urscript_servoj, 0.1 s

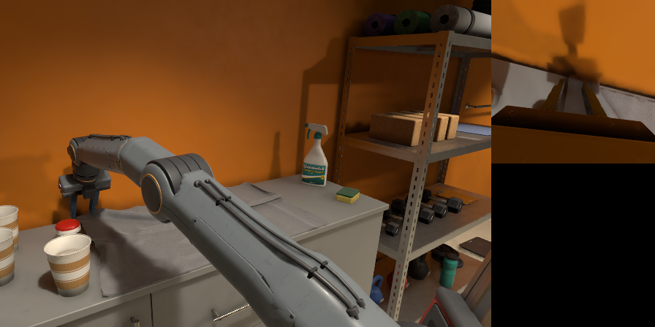R joints 35 68 30 -3 50 5, 858 -566 895, 41 -34 -85, -62 -78 0, 44. Torso joints 548. Camera 190 274 1349, 17 -94 -28, -98 -19 3
servoj([0.6099, 1.1919, 0.5217, -0.0499, 0.8669, 0.0848])
rq_move(166)
set_torso([0.548])

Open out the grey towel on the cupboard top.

servoj([0.6105, 1.2134, 0.5153, -0.0501, 0.8476, 0.0861])
